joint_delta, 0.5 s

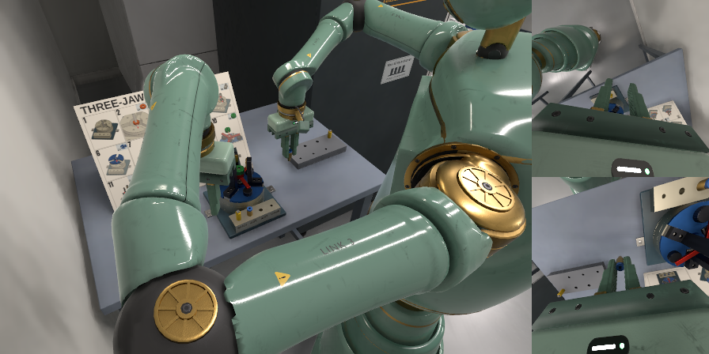R joints 103 32 -111 115 -116 86 -88, 398 -118 130, -1 -1 -100, 57 82 -1, 14. L joints 109 59 -90 118 144 -121 27, 400 263 277, -1 0 -100, 96 28 -1, 28. Torso joints 370. Base. Camera 136 562 685, 33 -67 -67, -90 -44 0

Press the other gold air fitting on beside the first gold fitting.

R457287538338515510552486 L500500500500500501499500 B500500500
